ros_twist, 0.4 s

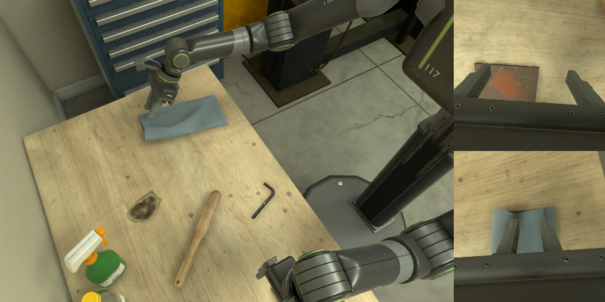R 664 -503 65, 58 2 -82, -11 -99 -10, 30. L 642 141 171, 16 -5 -99, 0 -100 4, 110. Camera 773 162 892, -25 -44 -86, -87 49 0

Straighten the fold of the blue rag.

right_twist: {linear: {x: 0.065, y: 0.002, z: -0.012}, angular: {x: -0.20, y: -0.02, z: 0.11}}
right_gripper: {position: 0.030}
left_twist: {linear: {x: 0.001, y: 0.000, z: 0.000}, angular: {x: 0.00, y: 0.00, z: 0.00}}
left_gripper: {position: 0.110}
